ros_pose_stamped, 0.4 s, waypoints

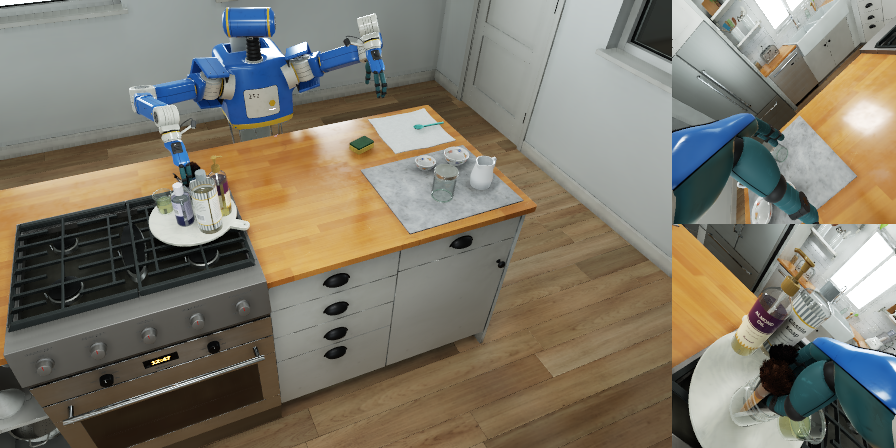R 661 -420 1072, 0 0 -100, 100 0 0, 20, tips 16 28 124, 21 64 125, 4 63 125. L 606 319 1258, 0 0 -100, -100 0 0, 96, tips 15 11 123, 21 -104 125, 4 -105 125. Base. Camera 2192 -479 2147, -69 28 -67, 37 93 1
right_pose: {position: {x: 0.6613, y: -0.4196, z: 1.0724}, orientation: {x: -0.706, y: -0.708, z: -0.003, w: 0.000}}
right_gripper: {position: 0.0202}
right_thumb: {thumb_x: 0.0155, thumb_y: 0.0285, thumb_z: 0.1242}
right_index: {index_x: 0.0215, index_y: 0.0643, index_z: 0.1255}
right_middle: {middle_x: 0.0038, middle_y: 0.0630, middle_z: 0.1247}
left_pose: {position: {x: 0.6056, y: 0.3193, z: 1.2580}, orientation: {x: 0.707, y: -0.707, z: -0.001, w: 0.000}}
left_gripper: {position: 0.0960}
left_thumb: {thumb_x: 0.0152, thumb_y: 0.0111, thumb_z: 0.1234}
left_index: {index_x: 0.0211, index_y: -0.1044, index_z: 0.1247}
left_middle: {middle_x: 0.0041, middle_y: -0.1051, middle_z: 0.1253}
base: {forward: 0.0000, left: 0.0000, turn_left: 0.000}

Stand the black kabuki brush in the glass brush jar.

right_pose: {position: {x: 0.6614, y: -0.4196, z: 1.0724}, orientation: {x: -0.706, y: -0.708, z: -0.003, w: 0.000}}
right_gripper: {position: 0.0302}
right_thumb: {thumb_x: 0.0154, thumb_y: 0.0224, thumb_z: 0.1245}
right_index: {index_x: 0.0215, index_y: 0.0711, index_z: 0.1258}
right_middle: {middle_x: 0.0038, middle_y: 0.0694, middle_z: 0.1249}
left_gripper: {position: 0.0628}
left_thumb: {thumb_x: 0.0154, thumb_y: -0.0096, thumb_z: 0.1244}
left_index: {index_x: 0.0211, index_y: -0.0833, index_z: 0.1256}
left_middle: {middle_x: 0.0042, middle_y: -0.0839, middle_z: 0.1253}
